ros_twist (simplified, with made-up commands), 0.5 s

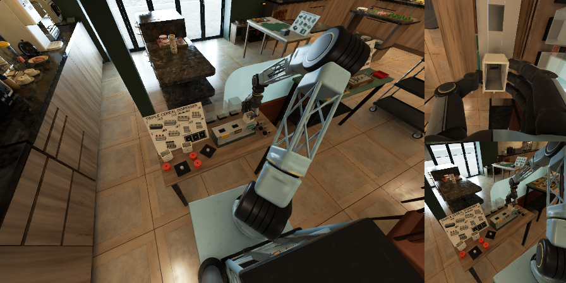R 701 -332 195, 4 1 -100, 99 11 4, 44, tips 0 -35 176, 30 32 178, 0 32 178, -30 32 178. Base. Camera 11 181 938, 57 -18 -80, -30 -96 0

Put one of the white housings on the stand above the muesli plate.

twist: {linear: {x: 0.001, y: -0.001, z: -0.015}, angular: {x: 0.00, y: 0.00, z: 0.00}}
gripper: {position: 0.029}
thumb: {thumb_x: 0.000, thumb_y: 0.000, thumb_z: 0.000}
index: {index_x: 0.000, index_y: 0.000, index_z: 0.000}
middle: {middle_x: 0.000, middle_y: 0.000, middle_z: 0.000}
ring: {ring_x: 0.000, ring_y: 0.000, ring_z: 0.000}
cmd_vel: {linear: {x: 0.000, y: 0.000}, angular: {z: 0.000}}
